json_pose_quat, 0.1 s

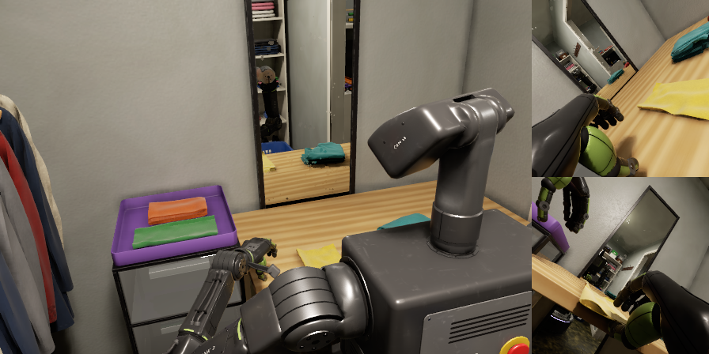R 438 -12 810, 85 -2 -53, 53 -1 85, 22, tips 15 29 124, 21 66 125, 4 67 125, -13 64 122, -28 65 109. L 529 174 896, 38 -28 -88, -71 52 -47, 60, tips 15 -9 125, 21 -84 125, 4 -84 125, -12 -85 122, -27 -87 110. Base. Camera -407 357 1580, 90 -19 -40, -23 -97 -6
{"right": {"position": [0.438, -0.012, 0.810], "rotation": [0.347, 0.624, 0.613, 0.339], "gripper": 0.022, "thumb": [0.015, 0.029, 0.124], "index": [0.021, 0.066, 0.125], "middle": [0.004, 0.067, 0.125], "ring": [-0.013, 0.064, 0.122], "little": [-0.028, 0.065, 0.109]}, "left": {"position": [0.529, 0.174, 0.896], "rotation": [0.109, -0.441, 0.864, -0.217], "gripper": 0.060, "thumb": [0.015, -0.009, 0.125], "index": [0.021, -0.084, 0.125], "middle": [0.004, -0.084, 0.125], "ring": [-0.012, -0.085, 0.122], "little": [-0.027, -0.087, 0.110]}, "base": [0.000, 0.000, 0.000]}

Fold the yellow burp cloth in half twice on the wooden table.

{"right": {"position": [0.437, -0.012, 0.813], "gripper": 0.015, "thumb": [0.015, 0.032, 0.124], "index": [0.021, 0.062, 0.125], "middle": [0.004, 0.061, 0.125], "ring": [-0.013, 0.057, 0.122], "little": [-0.028, 0.060, 0.109]}, "left": {"middle": [0.004, -0.085, 0.125]}}
